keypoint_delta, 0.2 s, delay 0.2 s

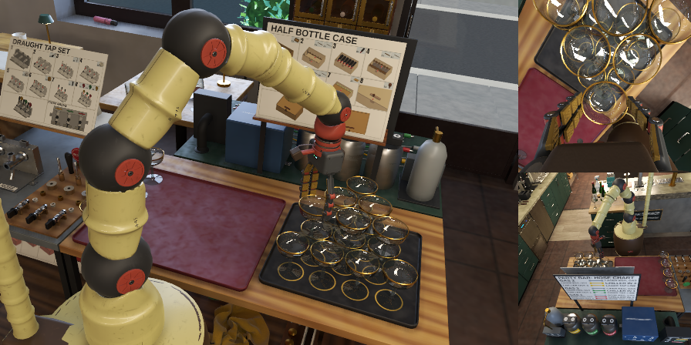R 201 700 949, 0 100 0, 37 0 -93, 89. Camera 944, 4 54 84, 100 -7 0

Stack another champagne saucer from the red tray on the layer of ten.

R506513502502501495498501505
